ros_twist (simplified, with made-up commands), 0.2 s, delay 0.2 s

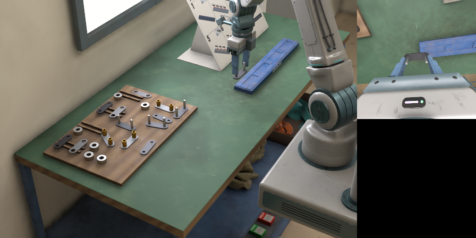R 455 -234 108, -1 1 -100, -6 -100 -1, 58. Base. Camera -254 1257 1058, 44 -69 -58, -85 -53 -2

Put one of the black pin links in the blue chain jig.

twist: {linear: {x: -0.023, y: -0.102, z: -0.069}, angular: {x: -0.03, y: 0.01, z: 0.09}}
gripper: {position: 0.047}
cmd_vel: {linear: {x: 0.000, y: 0.000}, angular: {z: 0.00}}
